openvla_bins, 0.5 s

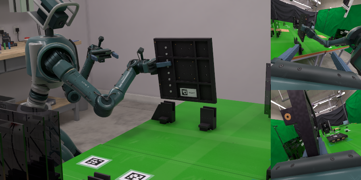R 162 -127 1999, 80 -7 -59, -54 32 -78, 18. L -158 -177 2350, 40 28 -87, -92 15 -37, 110. Camera 1475, -3 -97 -24

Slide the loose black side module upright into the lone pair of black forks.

147 124 160 106 134 137 0 128 128 128 128 128 128 255
